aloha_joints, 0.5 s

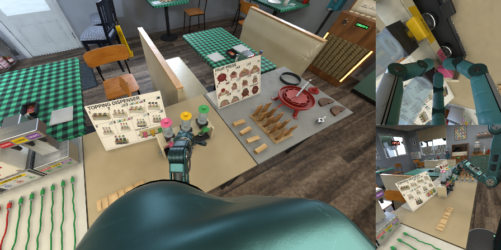R joints 22 -8 129 -17 -63 -133, 441 -149 178, 50 0 -87, -44 86 -26, 19, tips 0 -18 153, 15 9 153, -15 9 152. Torso joints 763. Base. Head -25 55. Camera 95 -30 848, 52 -24 -82, -42 -91 0
[0.386, -0.132, 2.244, -0.299, -1.105, -2.329, 0.13, 0.000, -0.018, 0.153, 0.015, 0.009, 0.153, -0.015, 0.009, 0.152, 0.763, 0.000, 0.000, 0.000, -0.438, 0.959]

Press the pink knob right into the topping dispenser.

[0.223, -0.153, 2.236, -0.447, -1.130, -2.172, 0.13, 0.000, -0.018, 0.153, 0.016, 0.009, 0.153, -0.016, 0.010, 0.153, 0.763, 0.000, 0.000, 0.000, -0.438, 0.959]
